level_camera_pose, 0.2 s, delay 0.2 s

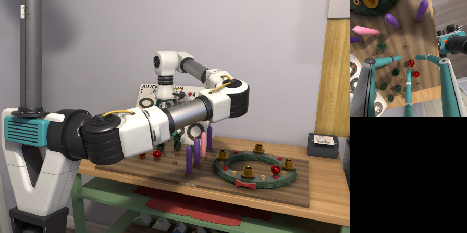R -37 384 1177, 0 100 0, -94 0 -34, 46, tips 0 -29 199, 26 15 199, -25 15 199. Base. Camera 1371, 0 25 97, 100 1 0
R491596544500600500406500466046t500500500i500500500m500500500 B500500500

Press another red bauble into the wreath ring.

R481610549500600500407500463047t500501500i500501500
